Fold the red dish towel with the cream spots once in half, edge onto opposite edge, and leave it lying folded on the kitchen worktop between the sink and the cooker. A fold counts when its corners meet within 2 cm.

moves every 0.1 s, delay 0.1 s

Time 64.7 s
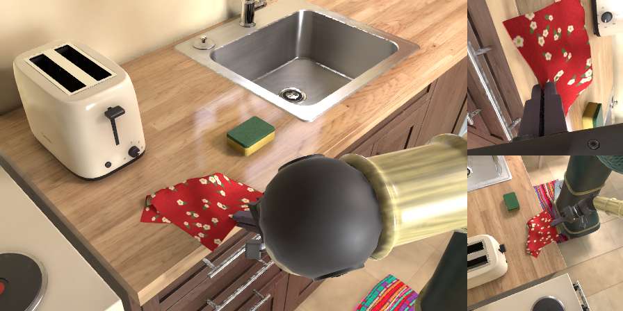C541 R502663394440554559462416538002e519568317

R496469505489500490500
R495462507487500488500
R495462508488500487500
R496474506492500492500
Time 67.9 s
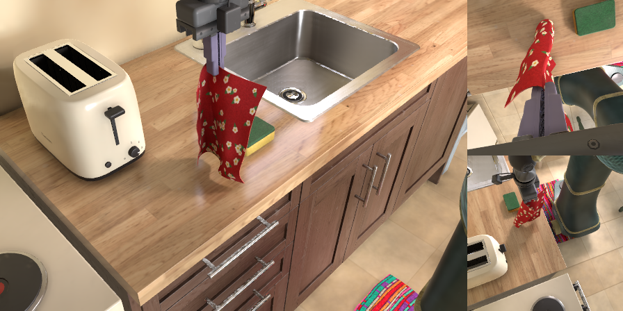C541 R491603421499600499570502572002e545511375

R501500500494494506500
R501500500494494505500
R500500499494494505500
R499499500493494505500
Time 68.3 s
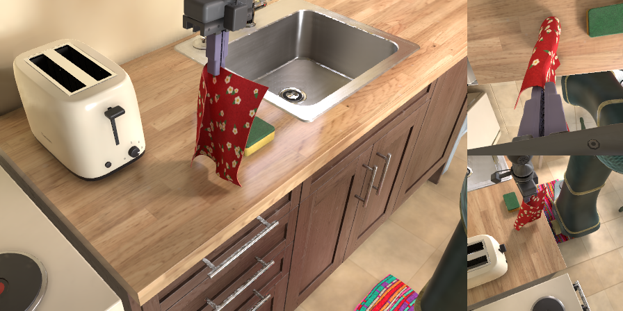C541 R491603421492599490562513577002e548510380

R500499500493494506500
R500500500493494506500
R500500500493494505500
R500500500493494504500
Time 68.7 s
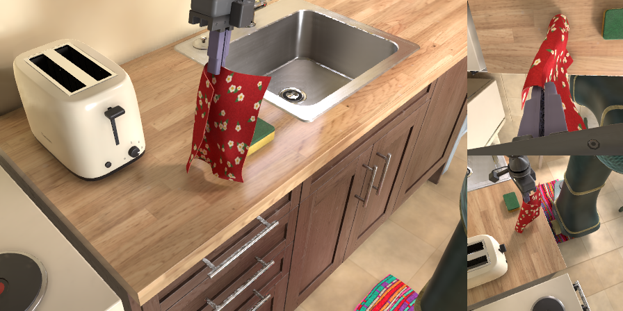C541 R491603421485597478554526580002e551510386

R500500500493494504500
R501500500493494505500
R500500500493494505500
R500500500492494504500
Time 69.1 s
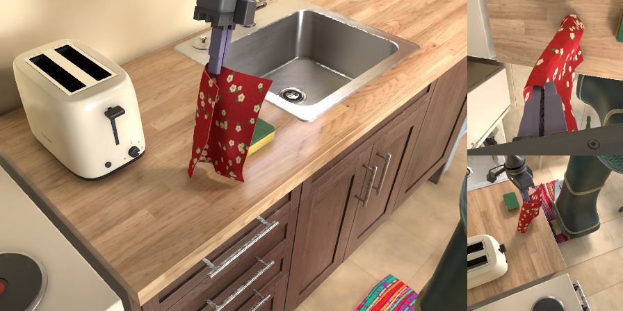C541 R491603421482593467544537581002e552512392

R500500500492494504500
R499501499493494504500
R497505497496496502500
R493510493
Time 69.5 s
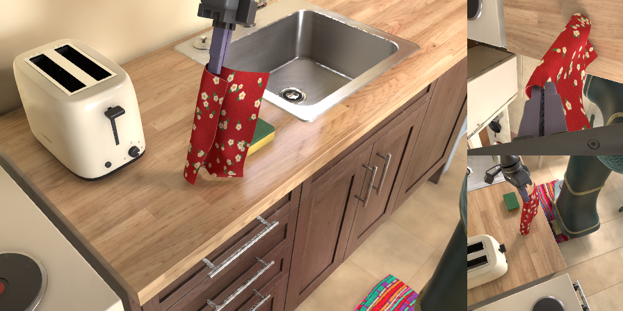C541 R491604421481588457536547581002e552516397

R486514488
R481515484
R480515483
R480515482
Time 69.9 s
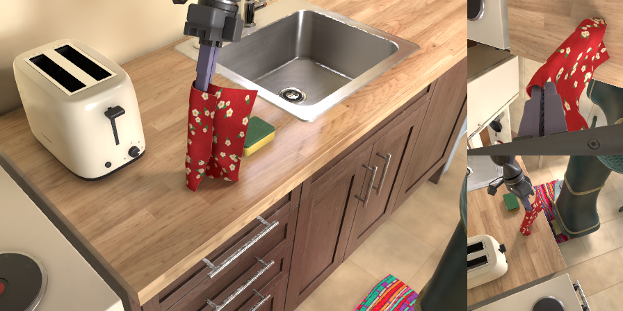C541 R484610415481588457536547581002e547519396

R480515482
R480515482
R482516485502502500500
R484518486503505499500
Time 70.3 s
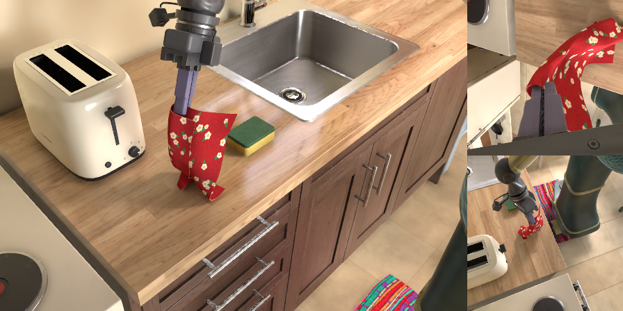C541 R476617407481589458537546581002e541523393

R486519488504506498500
R486519488504506498500
R485519487504505498500
R486518488504505498500
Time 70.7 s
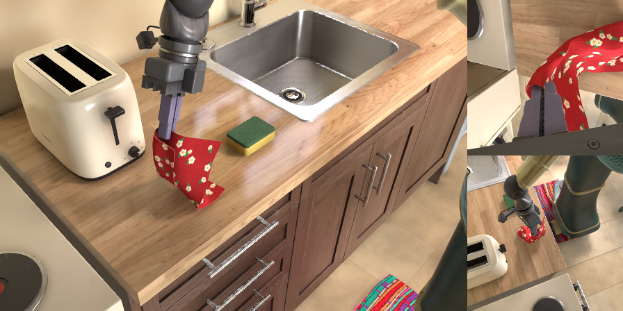C541 R469625401481592465545540580002e536527388

R488515490505506497500
R490512492507506496500
R491510493508505496500
R492511492508505496500
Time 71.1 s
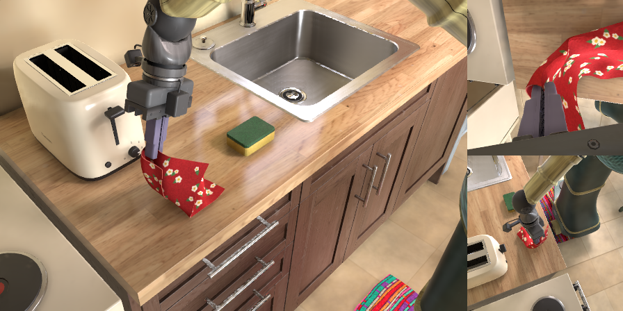C541 R465631398483595473553532579002e532530382

R492511492507506495500
R491511493507506494500
R491511493507505494500
R491511493507505495500
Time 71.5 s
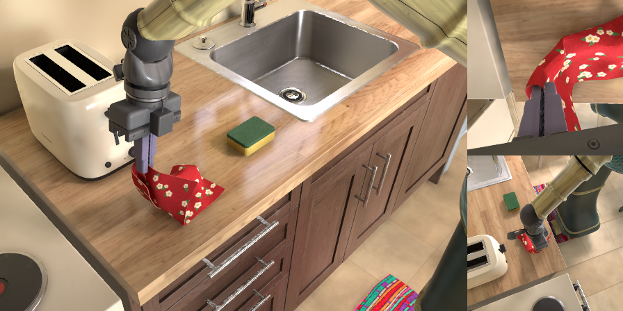C541 R461636394489598486562518577002e525535371

R491511493507506495500
R492511493507506494500
R492512492506505494500
R492511493506505495500
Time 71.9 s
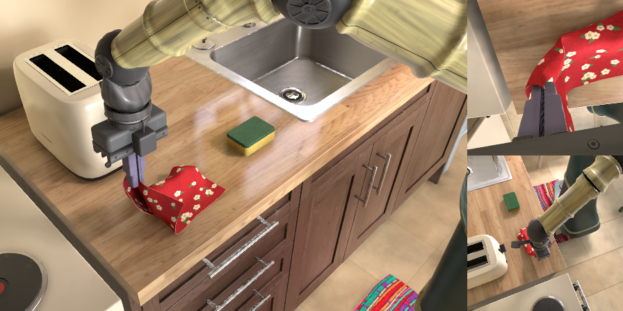C541 R458641391496600495568506573002e521541364

R495506496504503497500
hold
hold
hold
